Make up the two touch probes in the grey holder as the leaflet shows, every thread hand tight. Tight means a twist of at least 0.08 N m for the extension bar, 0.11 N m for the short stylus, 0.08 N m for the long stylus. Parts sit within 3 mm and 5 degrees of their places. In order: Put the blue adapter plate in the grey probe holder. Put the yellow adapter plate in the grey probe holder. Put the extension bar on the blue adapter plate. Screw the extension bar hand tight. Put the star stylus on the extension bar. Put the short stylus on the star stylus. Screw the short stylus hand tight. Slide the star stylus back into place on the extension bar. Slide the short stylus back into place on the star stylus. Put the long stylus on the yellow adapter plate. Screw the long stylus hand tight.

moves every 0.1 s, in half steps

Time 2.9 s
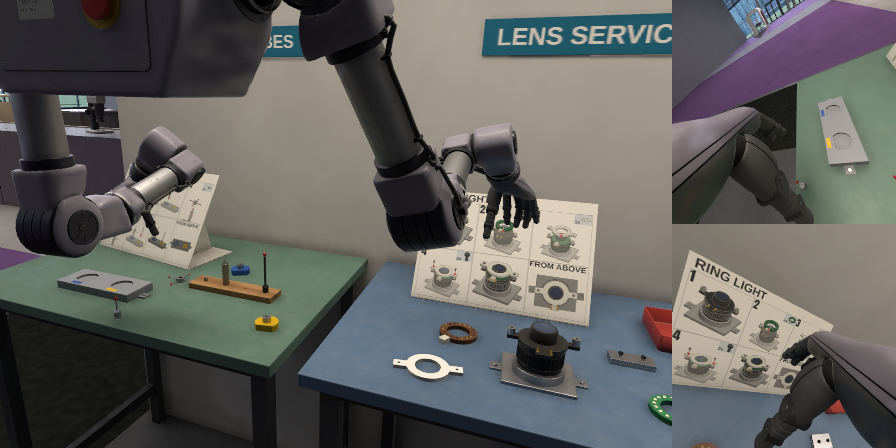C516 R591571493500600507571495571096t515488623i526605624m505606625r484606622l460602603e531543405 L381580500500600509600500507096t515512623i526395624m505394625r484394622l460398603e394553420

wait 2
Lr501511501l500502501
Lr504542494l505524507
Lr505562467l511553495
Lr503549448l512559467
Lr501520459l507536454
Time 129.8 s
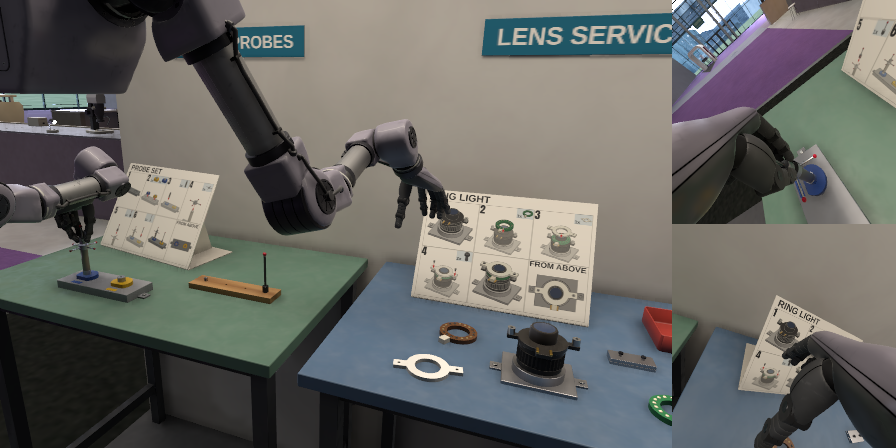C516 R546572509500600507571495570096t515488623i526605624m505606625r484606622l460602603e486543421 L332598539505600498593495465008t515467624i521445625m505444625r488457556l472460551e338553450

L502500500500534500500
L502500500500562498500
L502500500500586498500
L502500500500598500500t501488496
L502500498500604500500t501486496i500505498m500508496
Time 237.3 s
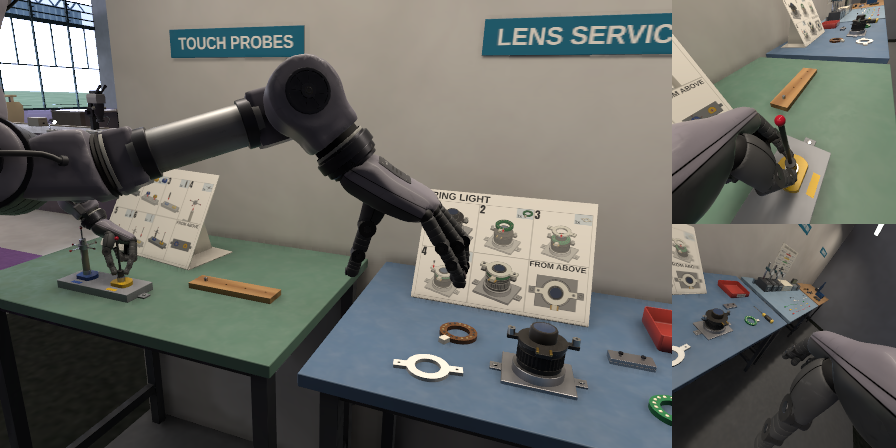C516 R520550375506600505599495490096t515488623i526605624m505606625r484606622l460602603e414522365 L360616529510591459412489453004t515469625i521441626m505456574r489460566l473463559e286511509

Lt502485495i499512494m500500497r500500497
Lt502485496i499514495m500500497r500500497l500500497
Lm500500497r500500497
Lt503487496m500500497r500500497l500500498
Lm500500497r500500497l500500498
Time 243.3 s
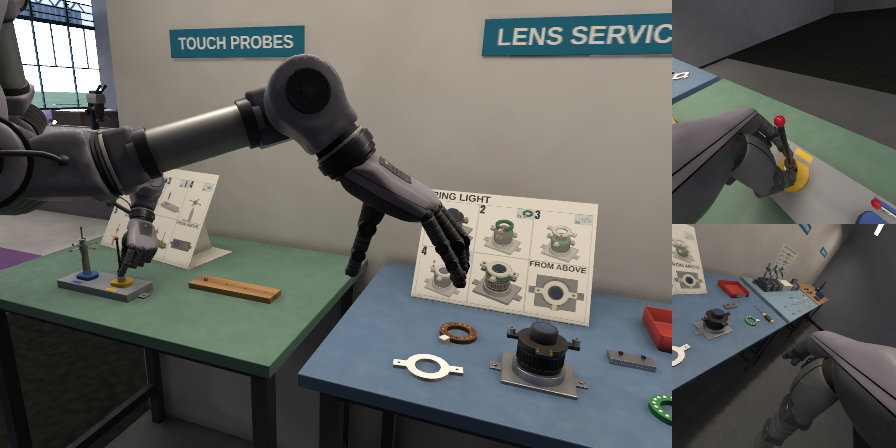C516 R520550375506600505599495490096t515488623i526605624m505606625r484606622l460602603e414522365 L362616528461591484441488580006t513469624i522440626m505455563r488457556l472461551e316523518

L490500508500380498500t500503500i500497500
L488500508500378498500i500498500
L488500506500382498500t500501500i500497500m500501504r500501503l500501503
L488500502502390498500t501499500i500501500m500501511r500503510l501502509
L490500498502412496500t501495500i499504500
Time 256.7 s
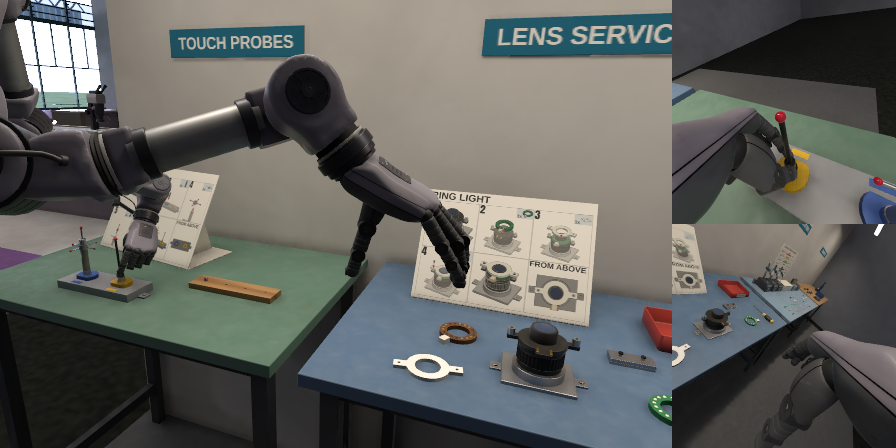C516 R520550375506600505599495490096t515488623i526605624m505606625r484606622l460602603e414522365 L362616528459591492459489591003t516467624i521442625m505455563r488457556l472459551e323526514

Lt500501500i500499500
hold
Lt500500499i500500499
Li500499500
Lt500504500i500495500m500500501
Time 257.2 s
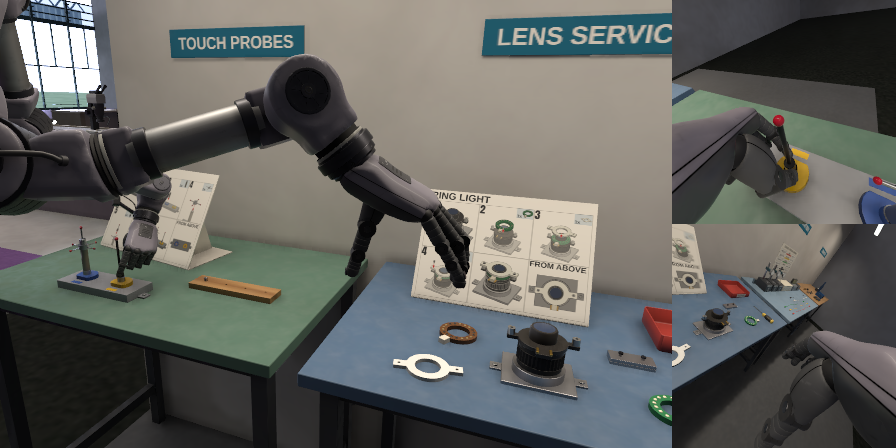C516 R520550375506600505599495490096t515488623i526605624m505606625r484606622l460602603e414522365 L362616528459591493459489591007t516470624i522440625m505455563r488457556l472459551e323526514

Lt500506500i501493500m500501505r500502504l500502504
Lt499505500m500500506r500501505l500501504
Lt499502500m500500506r500501505l500501504
Lm500500506r500501505l500501504
Lt500499500m500501505r500501505l500501504
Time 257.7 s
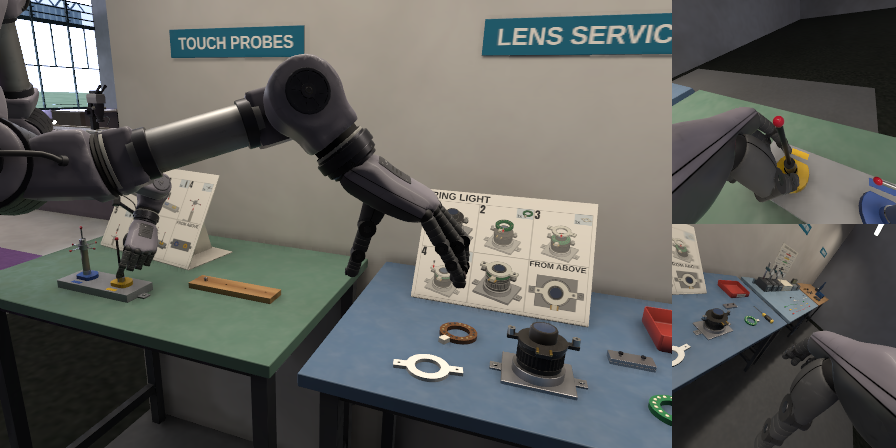C516 R520550375506600505599495490096t515488623i526605624m505606625r484606622l460602603e414522365 L362616528459591493459489591015t515475624i522433625m505456572r489459563l473462557e323526514

Lt500499500r500501504l500501503
Lr500501502
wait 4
L500500502
hold
hold
hold
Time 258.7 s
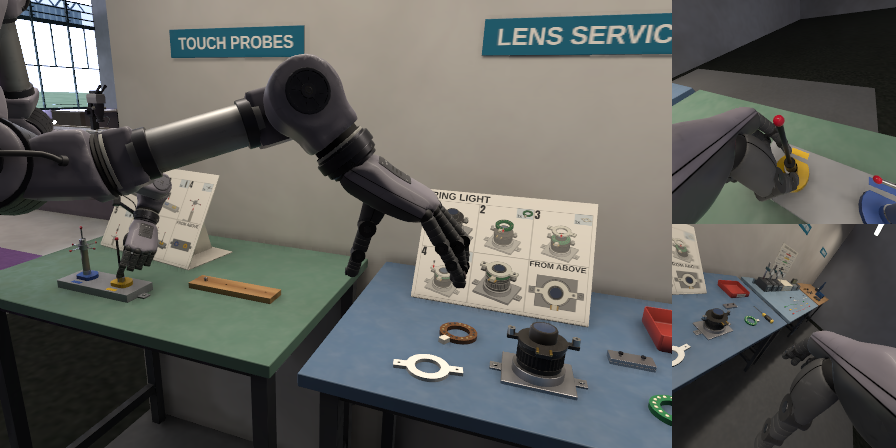C516 R520550375506600505599495490096t515488623i526605624m505606625r484606622l460602603e414522365 L362616528459591492459489591013t515474624i522433625m505457574r489460566l473462559e323526514

L500484500
L500466500
L500448500
L500436500
L500420500
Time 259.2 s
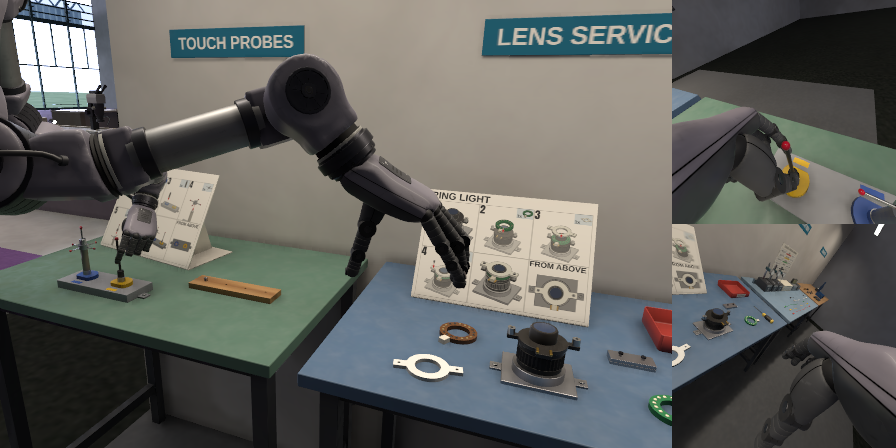C516 R520550375506600505599495490096t515488623i526605624m505606625r484606622l460602603e414522365 L362606528459591493459489591013t515474624i522433625m505457574r489460566l473462559e316523517

L498416500
L498422500
L498436500
L496450492
L490462482
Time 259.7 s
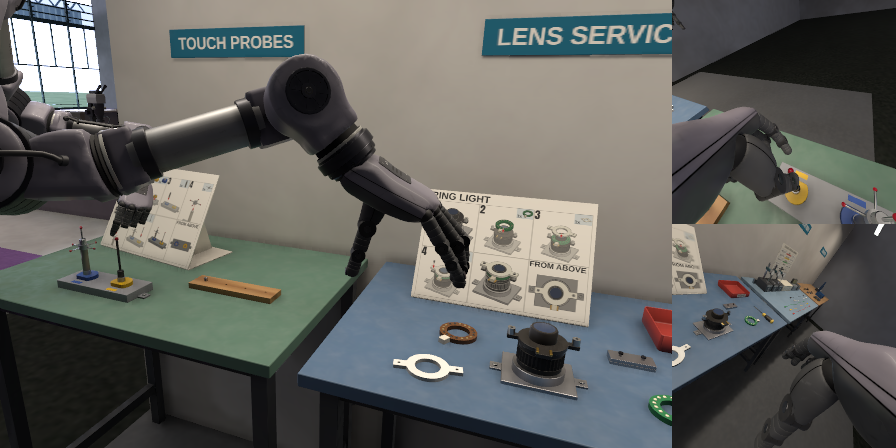C516 R520550375506600505599495490096t515488623i526605624m505606625r484606622l460602603e414522365 L361587527459591493460489591013t515474624i522433625m505457574r489460566l473462559e305515526

L480470464
L472472450
L462474434
L460476426
L462484430
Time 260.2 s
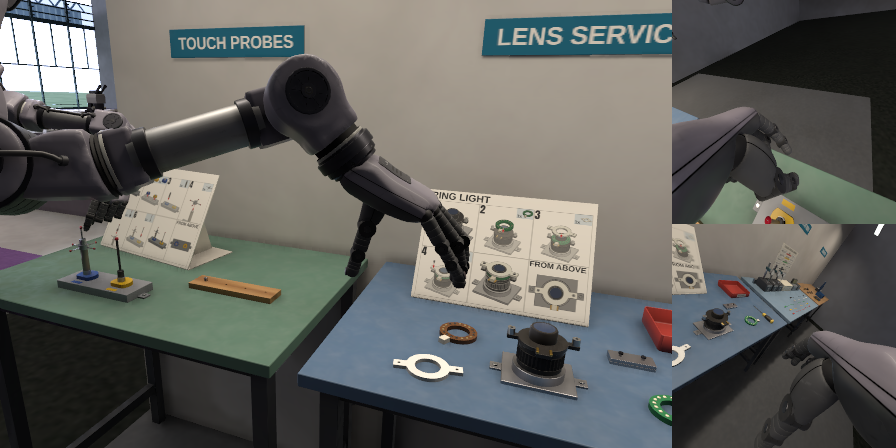C516 R520551375506600505599495490096t515488623i526605624m505606625r484606622l460602603e414522365 L353580511459591493460489591013t515474624i522433625m505457574r489460566l473462559e292509523

L470494444
L478502460
L488508476
L494506490
hold
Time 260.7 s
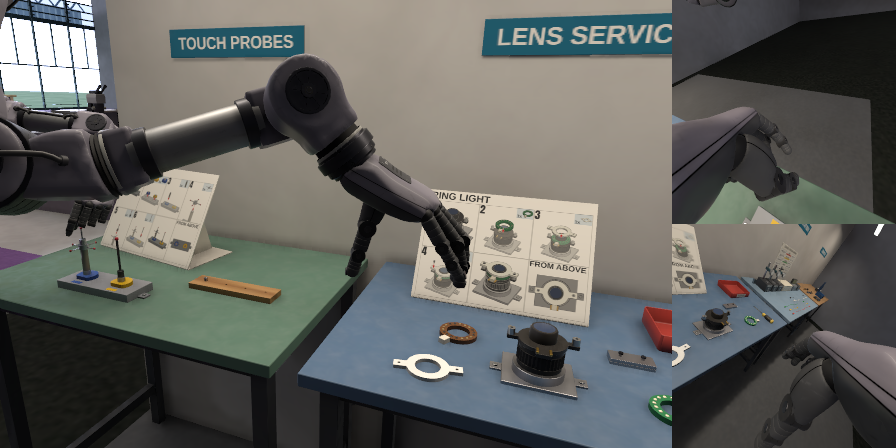C516 R520550375506600505599495490096t515488623i526605624m505606625r484606622l460602603e414522365 L349580503459591493459489591013t515474624i522433625m505457574r489460566l473462559e287509514

hold
hold
hold
hold
hold
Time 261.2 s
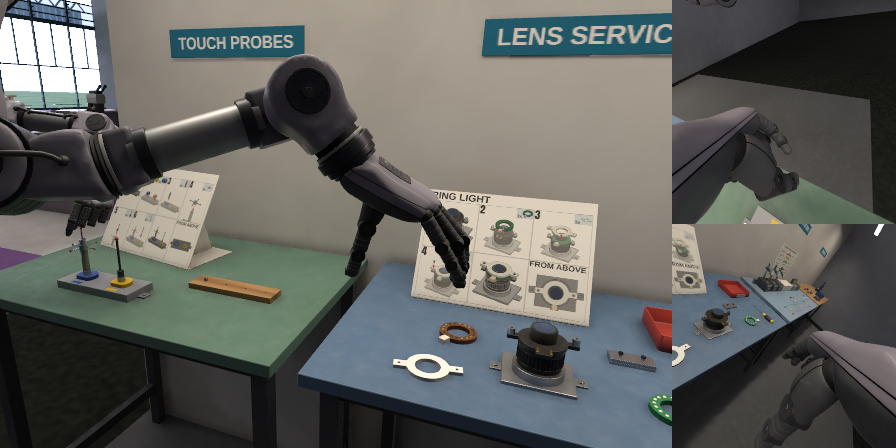C516 R520550375506600505599495490096t515488623i526605624m505606625r484606622l460602603e414522365 L349580504459591492459489591013t515474624i522433625m505457574r489460566l473462559e287509515

hold
hold
hold
hold
hold
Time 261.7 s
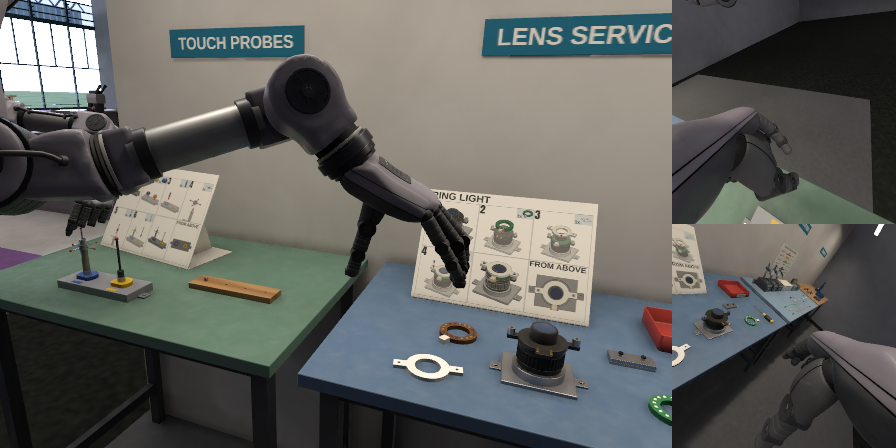C516 R520550375506600505599495490096t515488623i526605624m505606625r484606622l460602603e414522365 L349580504459591492459489591013t515474624i522433625m505457574r489460566l473462559e287509515

done
